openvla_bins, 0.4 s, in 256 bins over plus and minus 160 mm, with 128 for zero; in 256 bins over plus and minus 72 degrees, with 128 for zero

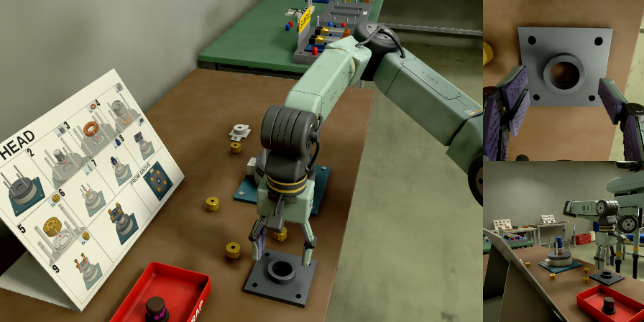R 73 160 806, 1 83 55, 95 16 -26, 73. Base. Camera 643, -1 -84 -55

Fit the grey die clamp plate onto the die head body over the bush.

128 133 130 128 128 128 154 128 128 128
